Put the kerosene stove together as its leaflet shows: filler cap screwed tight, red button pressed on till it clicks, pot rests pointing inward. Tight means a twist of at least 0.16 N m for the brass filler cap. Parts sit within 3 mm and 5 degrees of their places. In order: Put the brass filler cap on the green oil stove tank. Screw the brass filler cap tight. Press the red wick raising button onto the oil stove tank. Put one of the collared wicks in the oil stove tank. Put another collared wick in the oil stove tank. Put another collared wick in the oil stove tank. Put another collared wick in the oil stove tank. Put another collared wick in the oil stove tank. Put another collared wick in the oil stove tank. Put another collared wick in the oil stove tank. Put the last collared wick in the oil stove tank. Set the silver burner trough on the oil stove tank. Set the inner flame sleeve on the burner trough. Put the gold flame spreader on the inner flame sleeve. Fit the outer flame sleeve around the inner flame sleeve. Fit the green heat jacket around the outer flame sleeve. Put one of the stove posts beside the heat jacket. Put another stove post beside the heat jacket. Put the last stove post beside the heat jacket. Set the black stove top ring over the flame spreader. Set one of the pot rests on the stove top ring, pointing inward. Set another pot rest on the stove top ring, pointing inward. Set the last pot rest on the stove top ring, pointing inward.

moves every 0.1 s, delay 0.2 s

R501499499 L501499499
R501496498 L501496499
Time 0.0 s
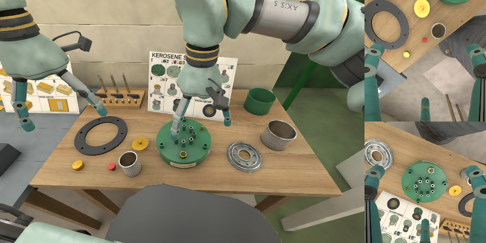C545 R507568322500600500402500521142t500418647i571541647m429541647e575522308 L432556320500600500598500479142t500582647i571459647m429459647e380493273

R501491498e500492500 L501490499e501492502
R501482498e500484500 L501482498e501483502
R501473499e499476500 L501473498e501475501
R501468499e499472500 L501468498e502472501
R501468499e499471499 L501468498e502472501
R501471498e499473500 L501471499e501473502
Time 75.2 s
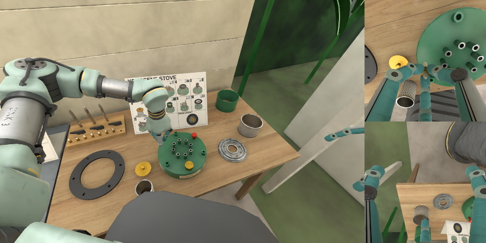C545 R613586298500600500402500522142t500418647i571541647m429541647e641542235 L482624346500600500582500557007t500512646i509495646m489494646e415547335

L560498492
L551506494
L534513496
L517515497
L505511499
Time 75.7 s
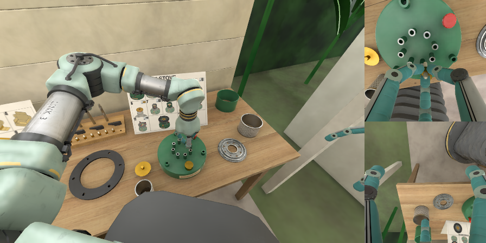C545 R613586298500600500402500522142t500418647i571541647m429541647e640542235 L506625343500600500582500557007t500512646i509495646m489494646e438548339

hold
hold
hold
L499499499
hold
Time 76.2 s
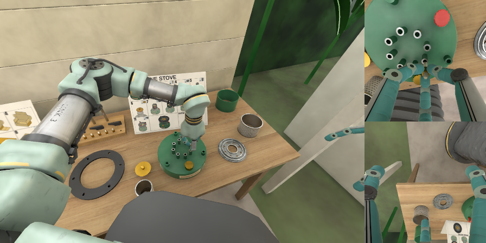C545 R613586298500600500402500522142t500418647i571541647m429541647e640542235 L508628342500600500582500557007t500512646i509495646m489494646e440550339

hold
Li487508491
L497499500
hold
hold
hold
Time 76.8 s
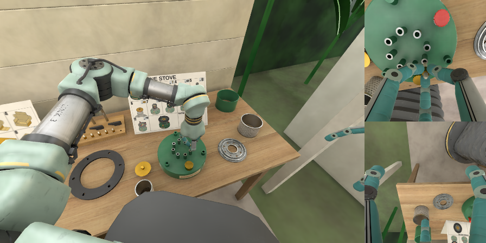C545 R613586298500600500402500522142t500418647i571541647m429541647e640542235 L508628343500600500582500557007t500512646i509495646m489494646e440550339

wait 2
L499500499
L499501499
L499503499
L499504499
L499504499
L499504499
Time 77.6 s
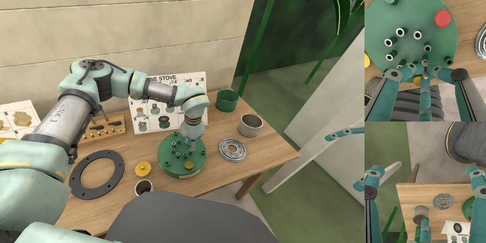C545 R613586298500600500402500522142t500418647i571541647m429541647e640542235 L508629343500600500582500557007t500512646i509495646m489494646e440551339

L498505499
L498505499
L498505499
L499505499
L499505499
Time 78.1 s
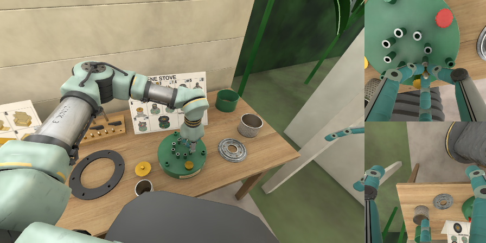C545 R613586298500600500402500522142t500418647i571541647m429541647e640542235 L508631343500600500582500557007t500512646i509495646m489494646e440552340

L499505499
L499505499
L498506499
L498505499
L498503499t500490495i488508492
